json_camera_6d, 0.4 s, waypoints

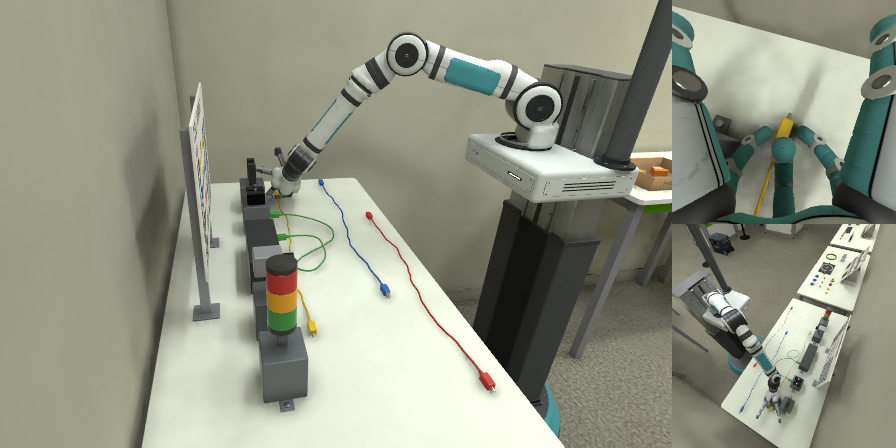R -205 -108 1453, -42 34 84, 78 62 14, 93, tips 0 -119 127, 112 -36 129, 15 19 146, 12 -17 93, -23 -7 146. Base. Camera 597, 5 -89 -46
{"arm": {"position": [-0.205, -0.108, 1.453], "rotation": [0.474, -0.711, 0.519, 0.776, 0.616, 0.135], "gripper": 0.093, "thumb": [0.000, -0.119, 0.127], "index": [0.112, -0.036, 0.129], "middle": [0.015, 0.019, 0.146], "ring": [0.012, -0.017, 0.093], "little": [-0.023, -0.007, 0.146]}, "base": [0.000, 0.000, 0.000]}

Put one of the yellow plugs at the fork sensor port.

{"arm": {"position": [-0.205, -0.109, 1.454], "rotation": [0.474, -0.711, 0.520, 0.775, 0.617, 0.136], "gripper": 0.090, "thumb": [0.000, -0.118, 0.127], "index": [0.112, -0.036, 0.130], "middle": [0.011, 0.015, 0.146], "ring": [0.012, -0.017, 0.094], "little": [-0.017, -0.005, 0.146]}, "base": [0.000, 0.000, 0.000]}
